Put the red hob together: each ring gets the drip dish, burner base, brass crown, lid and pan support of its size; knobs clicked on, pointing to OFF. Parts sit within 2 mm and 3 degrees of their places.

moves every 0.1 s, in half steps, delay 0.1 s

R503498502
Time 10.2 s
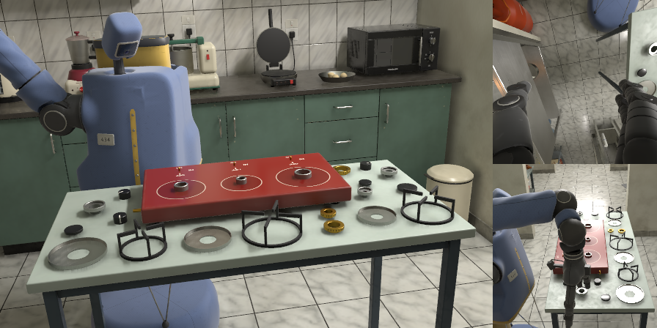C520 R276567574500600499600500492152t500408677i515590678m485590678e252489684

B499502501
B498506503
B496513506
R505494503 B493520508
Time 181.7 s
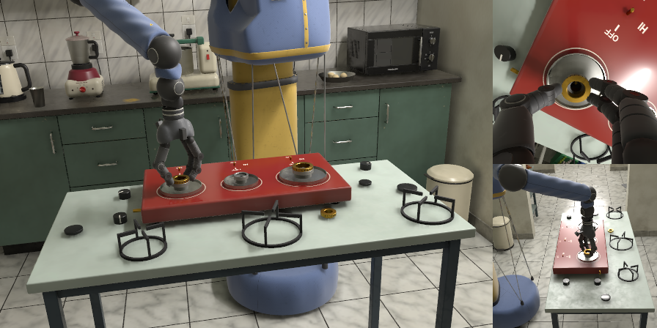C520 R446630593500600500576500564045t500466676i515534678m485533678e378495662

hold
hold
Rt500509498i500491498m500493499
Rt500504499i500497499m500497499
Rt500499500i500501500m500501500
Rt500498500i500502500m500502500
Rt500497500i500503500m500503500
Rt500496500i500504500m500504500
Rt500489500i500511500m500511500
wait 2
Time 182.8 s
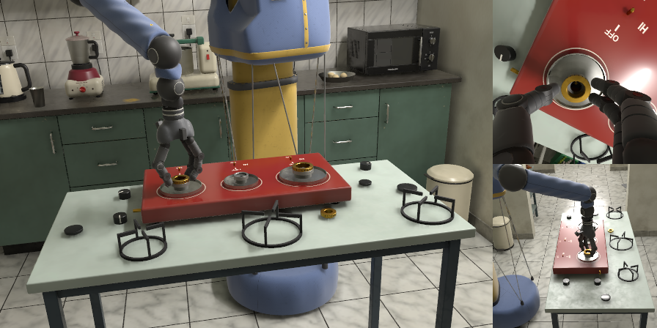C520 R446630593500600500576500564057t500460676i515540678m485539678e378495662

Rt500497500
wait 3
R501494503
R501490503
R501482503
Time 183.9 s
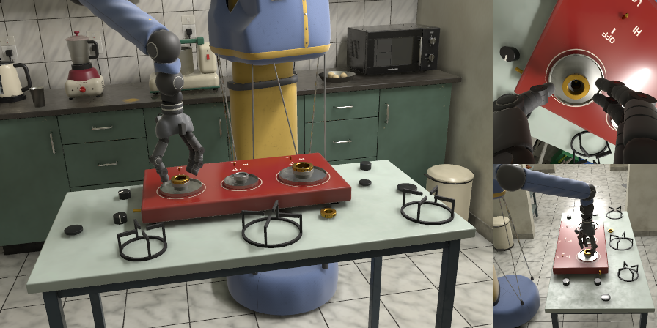C520 R446626593500600500576500564071t500452676i515546678m485546678e377494663

R503488504500500500500
hold
hold
R512492500t500503500i500497500m500497500
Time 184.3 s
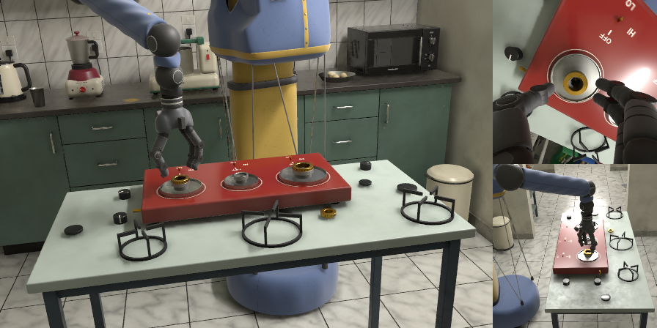C520 R446623593500600500576500564071t500452676i515546678m485546678e376494664

R525488496500502500500t500502500i500498500m500499500
R542488494500506500500t500506500i500495500m500495500
R558492491500510500500t500501500i500499500m500499500
R577496486500512500500t500506500i500495500m500495500
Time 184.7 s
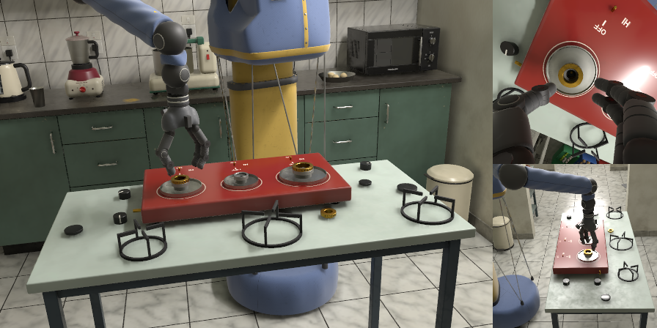C520 R452621591500600500578500562064t500456676i515543678m485543678e379494661

R591496480500514500500t500500501i500500501m500500501
R598496481500514500500t500505500i500496500m500497500e569496438
R598496484500512500500t500498500i500501500m500501500e570496441
R596498485500512500500i500500499e571500443
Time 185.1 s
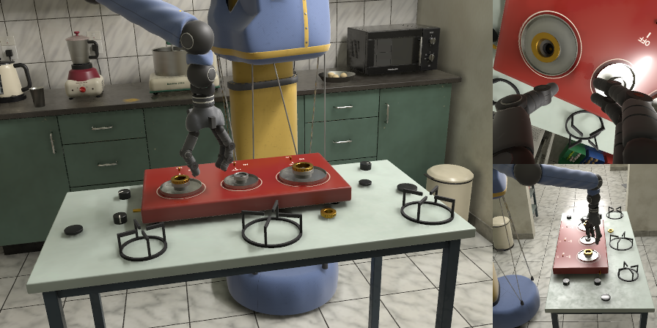C520 R469621587500600500584500555060t500458677i515542678m485541678e390493649

R593498486500512500500i500501500m500501500
R592494483498514499500t500499500
R593498481498514499500
R596498480500512500500
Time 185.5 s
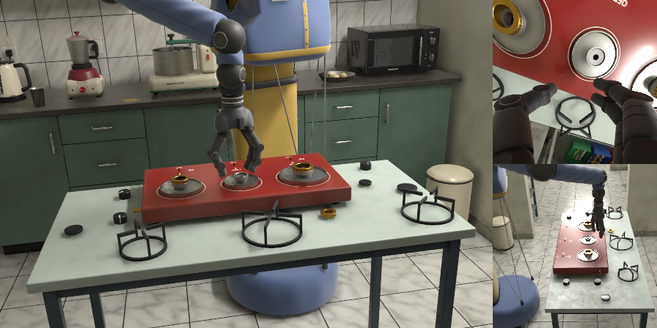C520 R491622582500600500589500545062t500457677i515542678m485542678e405494638

R599498482500512500500e584506456
R599498482500512500500e586506457
R597498483498512499500e582508464
R596498485498512499500
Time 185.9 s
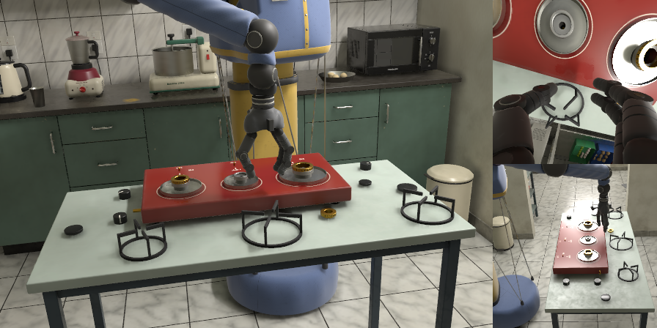C520 R511622577500600501593500537062t500457677i515542678m485542678e423494628

R597492483498514499500
R597498486500514500500
R599494482498512499500
R598498484498512499500e594510475
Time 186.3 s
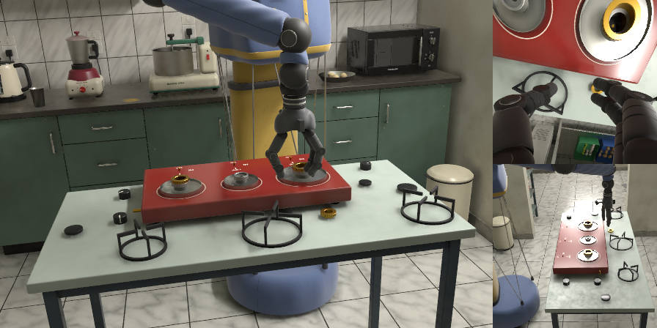C520 R532622573500600501596500528062t500457677i515542678m485542678e441497621

R593506486500512500500
R574530487500508500500
R552558490498506499500
R524576498
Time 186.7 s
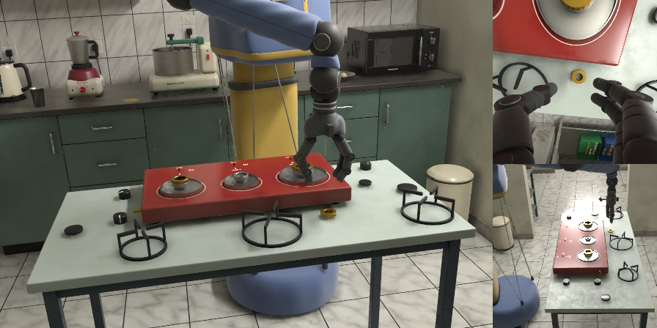C520 R548625569500600501598500521062t500457677i515542678m485542678e459500617

R505574503
R498564503e517538503
R500548504
R503526504
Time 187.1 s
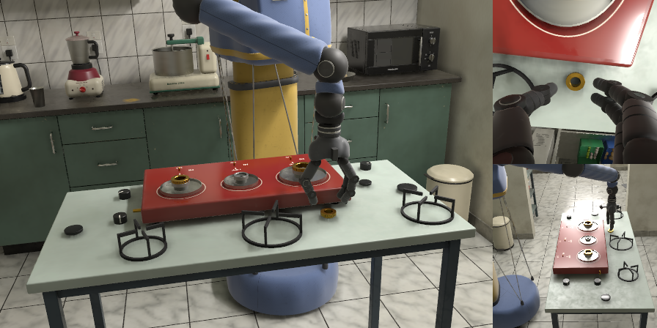C520 R551642568500600501598500520062t500457677i515542678m485542678e465509617

R500514504
hold
R499500502
hold
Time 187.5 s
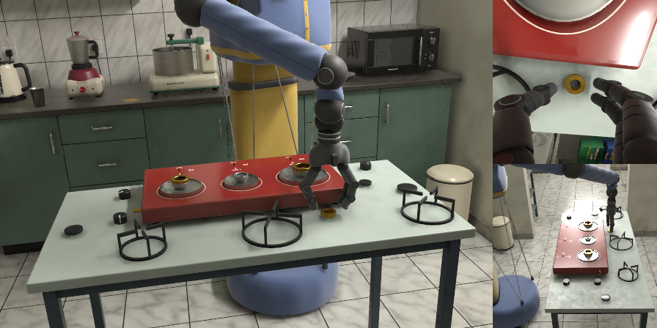C520 R551645568500600500598500520062t500457677i515542678m485542678e466511617

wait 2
R501498503
R500502504
R497506505
R497506505
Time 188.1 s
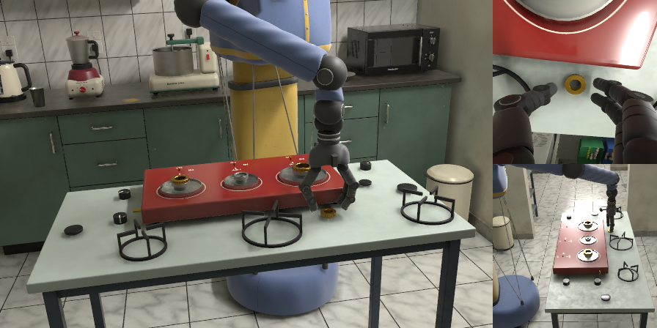C520 R551646568500600500598500520062t500457677i515542678m485542678e466512617

R498506503
R499506502
R499506502
R501508503
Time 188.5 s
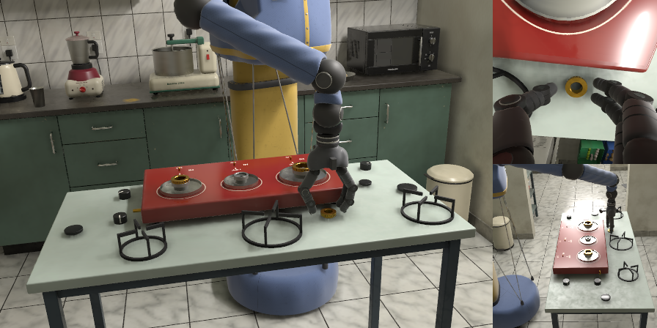C520 R551648569500600500598500520062t500457677i515542678m485542678e466513617

R503508504
R501508503
R501506503
R501506503
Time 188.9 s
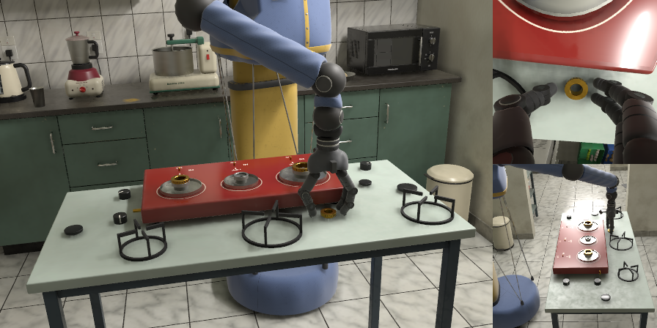C520 R551650569500600500598500520062t500457677i515542678m485542678e467514617

R503504502
R501496503
hold
hold
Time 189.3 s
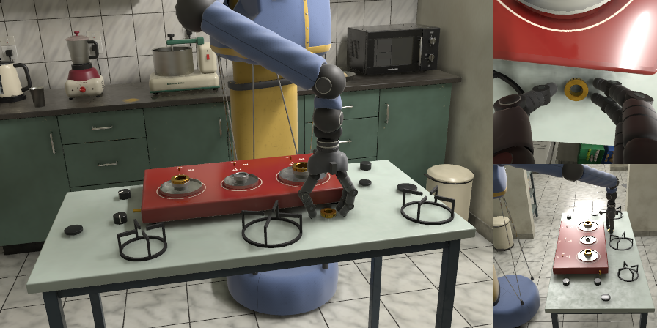C520 R551651569500600500598500520062t500457677i515542678m485541678e467515617

hold
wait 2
Rt500506500i500494500m500494500
Rt500512500i500488500m500488500
Rt500512500i500488500m500488500
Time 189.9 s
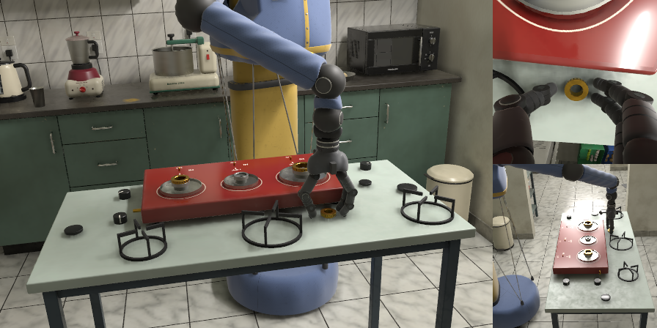C520 R551651569500600500598500520062t500457677i515541678m485541678e467515617

Rt500512500i500488500m500488500
Rt500501500i500499500m500499500
Rt500505498i500497499m500497499
Rt500509497i500494498m500494498
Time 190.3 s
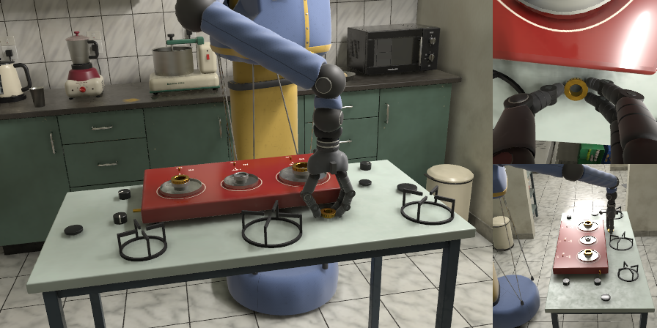C520 R551650569500600500598500520037t500469677i515529678m485529678e467515617

Rt500512497i500492498m500491498
Rt500510497
Rt500511497i500491498m500490498
hold
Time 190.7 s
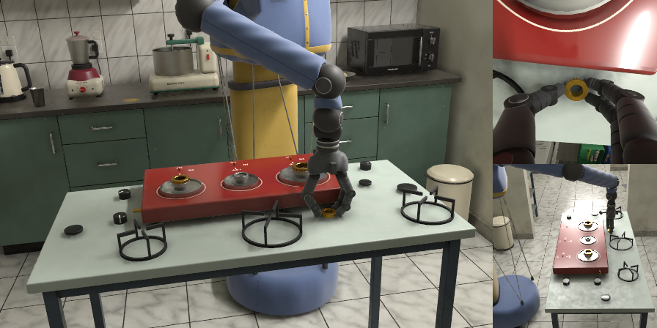C520 R551651569500600500598500520035t500471676i515528678m485529678e467515617

hold
R501490503
R501482503
R501472503
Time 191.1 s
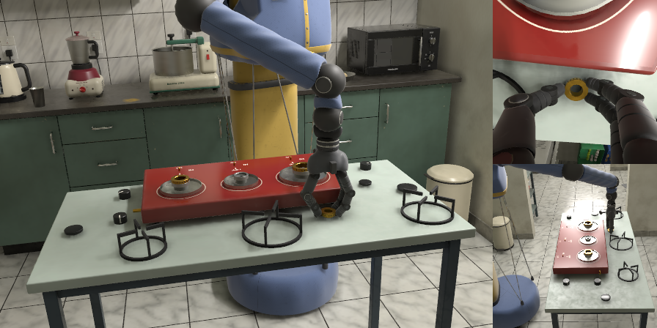C520 R551650569500600500598500520034t500471676i515528678m485529678e466514617

R501464503
R501454503
R501444503
R502436501
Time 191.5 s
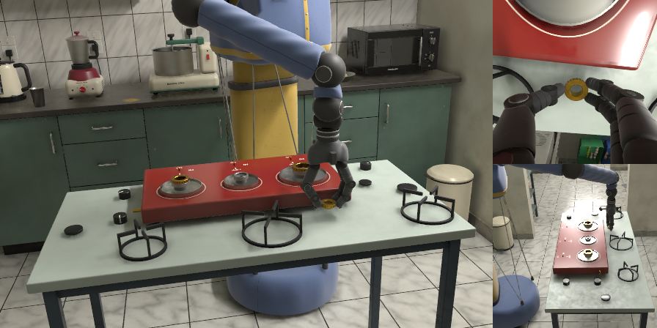C520 R551642569500600500598500520034t500471676i515528678m485529678e464511617

R501430503
R498424503e493460496
R486426508
R470438517502498501500
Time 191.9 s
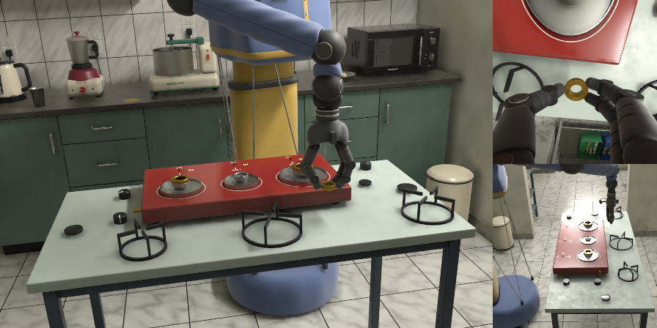C520 R550628569500600500598500520034t500471676i515528678m485529678e461503617

R455452527502496501500
R440472533501492503500
R436488533500488500500
R435498535500486500500
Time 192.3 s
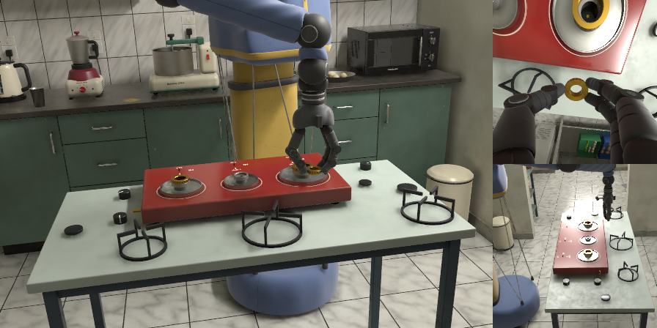C520 R540620574500600500597500524034t500471676i515528678m485529678e450497619

R432498535502486501500e437494518
R434496536502486501500e439492519
R434494536500486500500e435494521
R434498536502486501500e436502524
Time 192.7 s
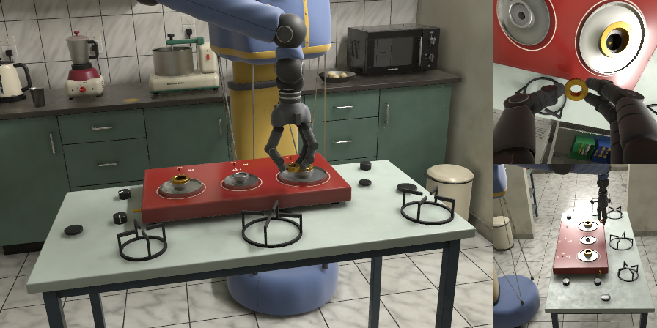C520 R526620581500600500594500534034t500471676i515528678m485529678e435495623

R435498535502486501500e440498526
R434500536502486501500e440500526
R435494535500486500500e438494529
R433500538500486500500
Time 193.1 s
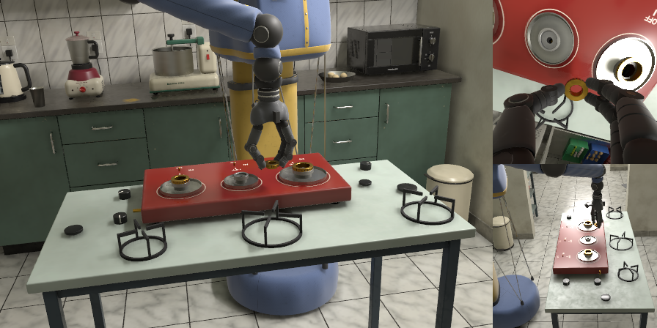C520 R511620589500600500590500544034t500471676i515528678m485529678e421494629

R434492536500488500500
R435500539
R442502534
R452512528502498501500
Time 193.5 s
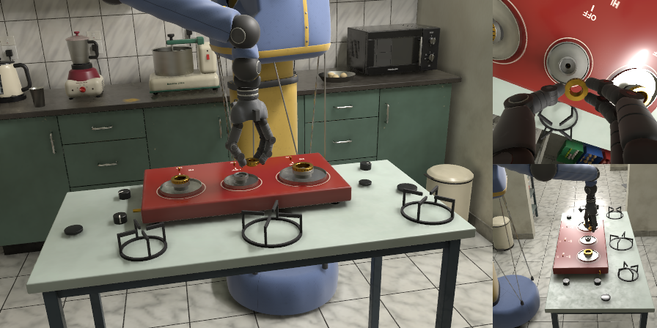C520 R497620596500600500587500550034t500471676i515528678m485529678e407494637

R465520522
R481524513
R492522507
R498514503
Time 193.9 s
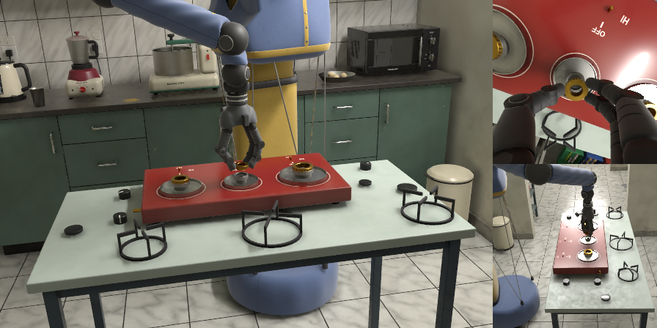C520 R491625600500600500586500551034t500471676i515528678m485529678e401496641

R498506503
hold
hold
hold
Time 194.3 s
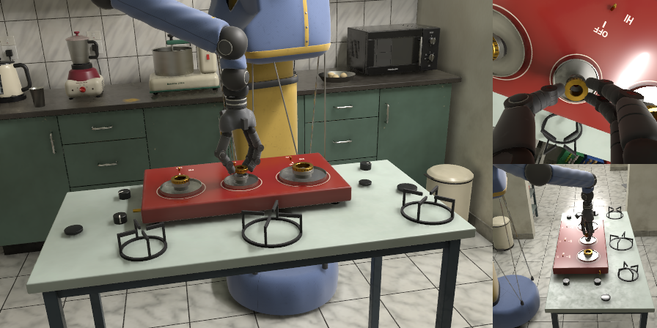C520 R490627600500600500586500551034t500471676i515528678m485529678e401497641

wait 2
R503498504
hold
R501500503e501496498
R501502503
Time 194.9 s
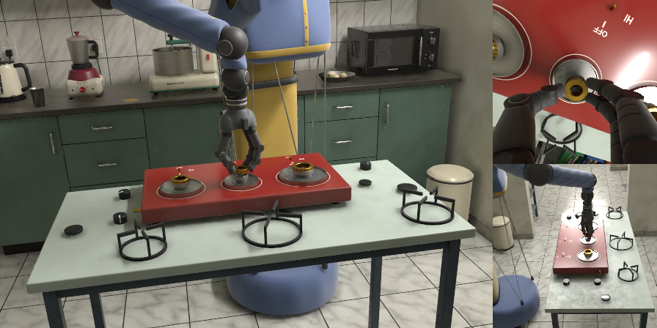C520 R491627600500600500586500551034t500471676i515528678m485529678e401498641

R503502504t500510497m500490497
R503502502
hold
hold
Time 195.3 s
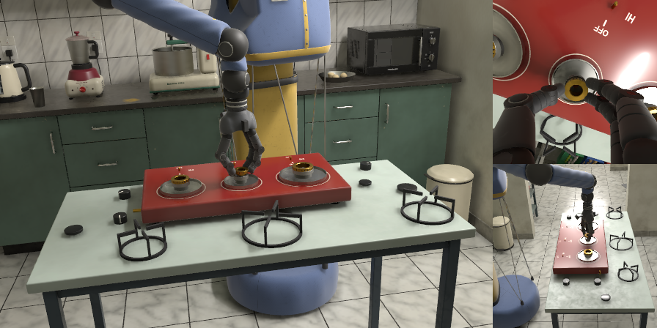C520 R491629600500600500586500551034t500471676i515528678m485529678e402497640

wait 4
R500496504
hold
hold
R499498502
hold
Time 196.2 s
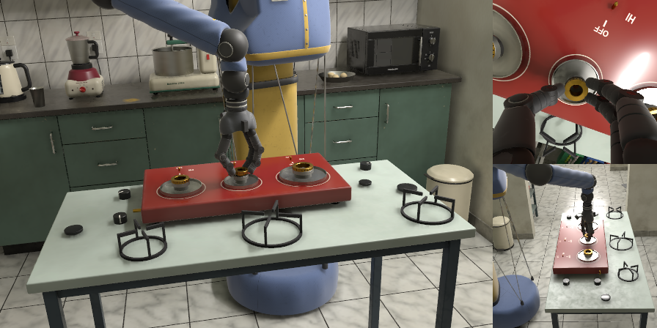C520 R491629600500600500586500551034t500471676i515528678m485529678e402497641

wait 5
R503496504
hold
hold
hold
R501498503
R503500504
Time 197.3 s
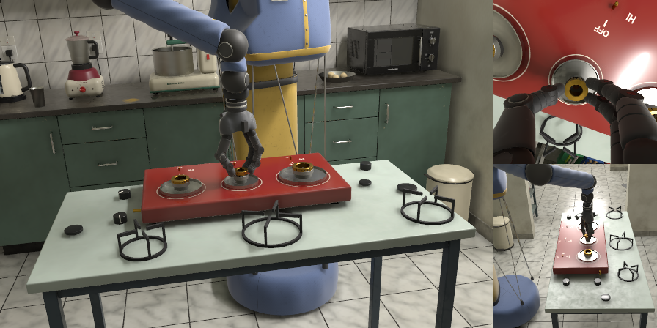C520 R490629600500600500586500551034t500471676i515528678m485529678e402497641

hold
R501496503
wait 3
R501498503
R501500503
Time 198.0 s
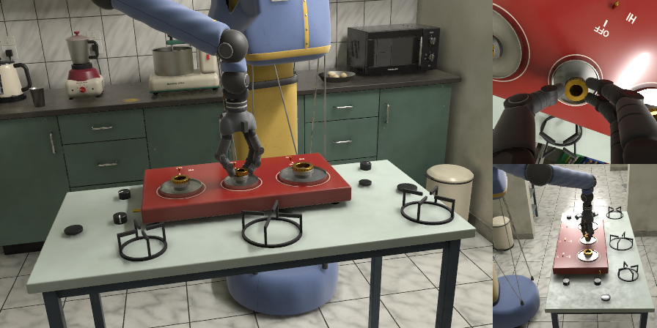C520 R490629600500600500586500551034t500471676i515528678m485529678e402498641

R501502503
R502502501
R501502503
R501500503
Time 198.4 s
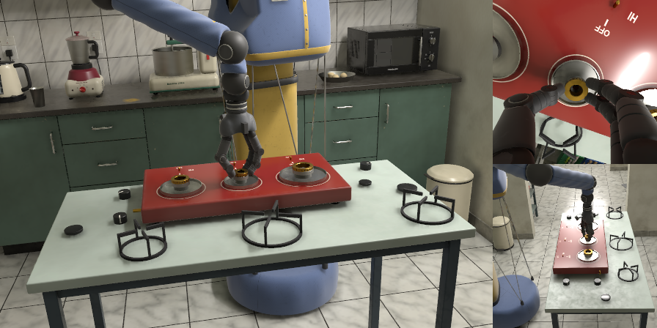C520 R490630600500600501586500551034t500471676i515528678m485529678e402498640

R501500503
hold
R501496503
hold
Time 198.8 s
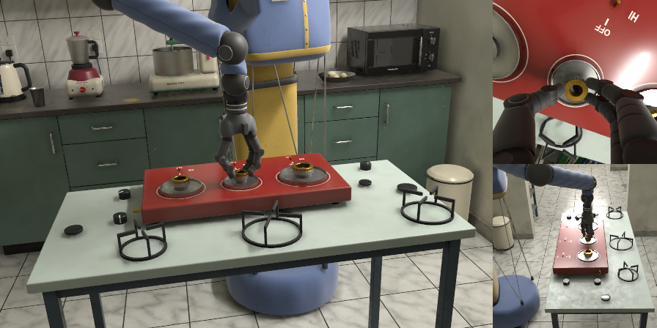C520 R490630600500600500586500551034t500471676i515528678m485528678e402498640

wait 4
Rt500509498i500493498m500491497
Rt500504499i500497499m500496499
Rt500499500i500501500m500501500
Rt500498500i500502500m500502500
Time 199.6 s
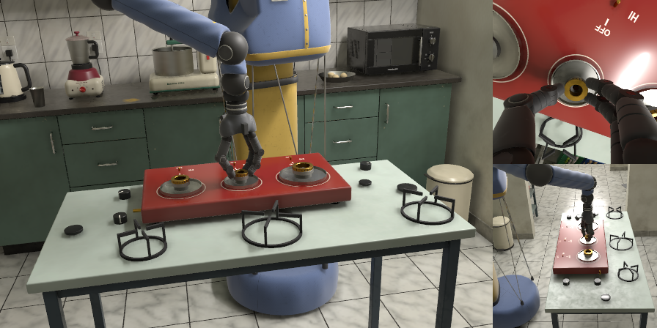C520 R490630600500600500586500551036t500470676i515528678m485529678e402498640

Rt500497500i500503500m500503500
Rt500497500i500504500m500504500
Rt500490500i500511500m500510500
Rt500490500i500511500m500510500
Ri500508500
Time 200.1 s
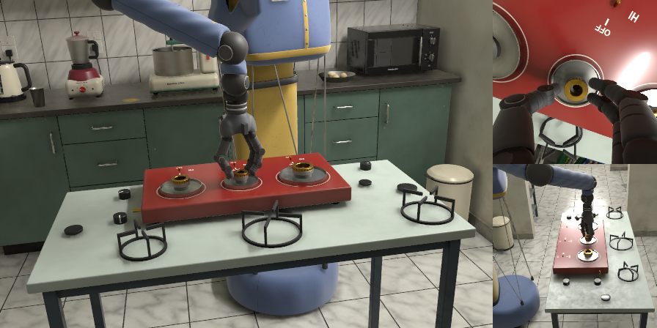C520 R490630600500600500586500551051t500462677i515536678m485537678e402498640

hold
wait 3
R501494503
R501490503
R501482503
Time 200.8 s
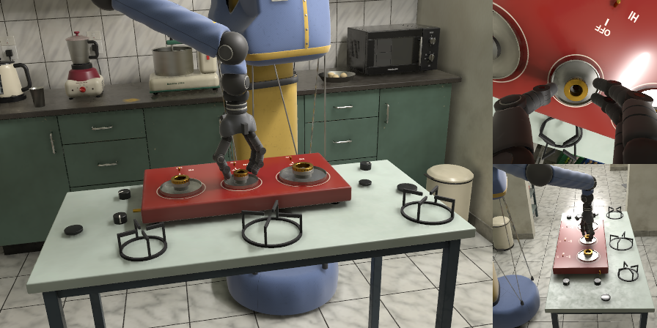C520 R490630600500600500586500551061t500458676i515541678m485541678e402498640

R501476503
R501468503
R500464504
R500472504
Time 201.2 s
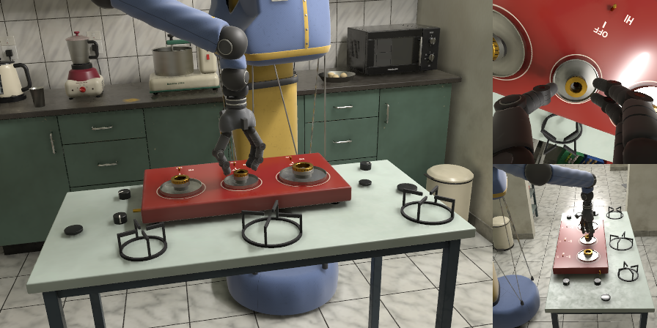C520 R490627600500600500586500551061t500458676i515541678m485541678e401497641

hold
hold
hold
R507486504t500501500i500499500m500499500
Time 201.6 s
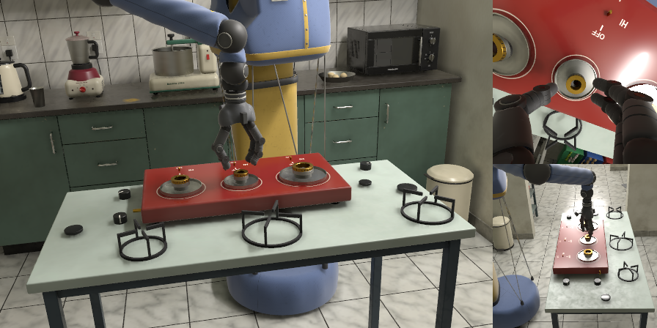C520 R490623601500600500586500551061t500458676i515541678m485541678e400496642

R516476504t500505500i500496500m500496500
R535478508497498501500t500502500i500498500m500499500
R554488514499496502500t500506499i500495500m500495500
R575494521500496500500t500499500i500501500m500500501e555498464
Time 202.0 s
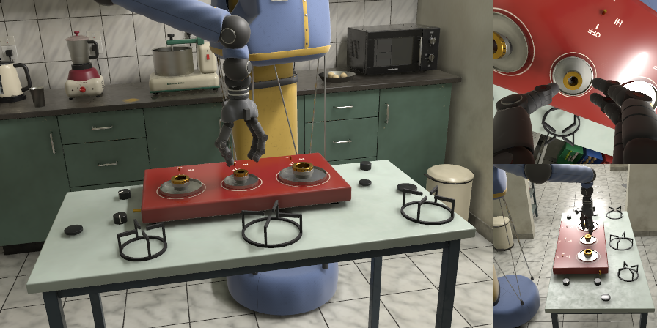C520 R494620601500600500586500551056t500460677i515539678m485539678e402495640

R588496522500496500500i500501500
R594496525500496500500m500502500
R592498524500494500500
R592498524t500499500e575506464
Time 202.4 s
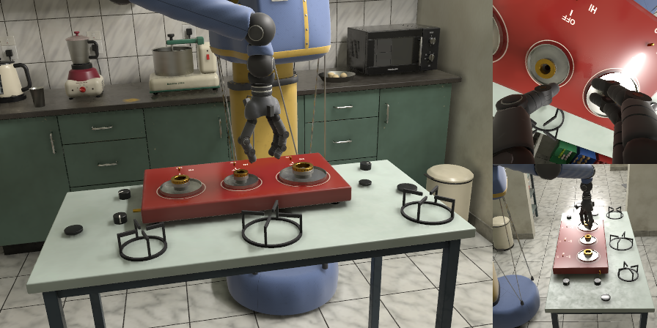C520 R511620605499600500584501554056t500460676i515539678m485539679e415495632

R592500524500496500500e580504464
R594498525500496500500e580504467
R595496523500494500500
R596494522
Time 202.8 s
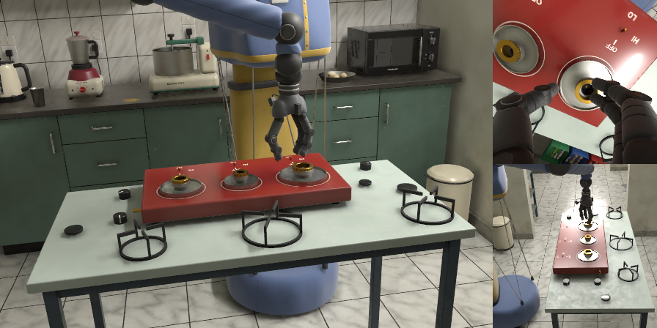C520 R530620609499600500583501556058t500459676i515539678m485540678e432495624

R593498522501496498500
R595498523499494497500e582506480
R596496522498494499500
R596494522
